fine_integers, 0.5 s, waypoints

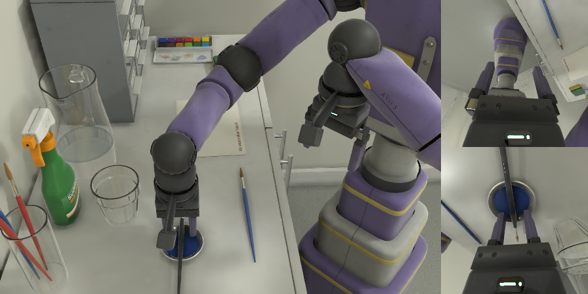R 448 -181 29, 0 0 -100, 71 -71 0, 32. L 277 -16 199, 0 0 -100, 0 -100 0, 68. Camera 769 208 660, -55 -51 -66, -68 74 0
44775,-18074,2943,29011,11995,43,3167,27688,-1573,19911,-31394,-8,32,6800

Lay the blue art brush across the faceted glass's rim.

43661,-17738,5397,29054,12017,-10,3182,27673,-1569,19913,-31404,-9,16,6800
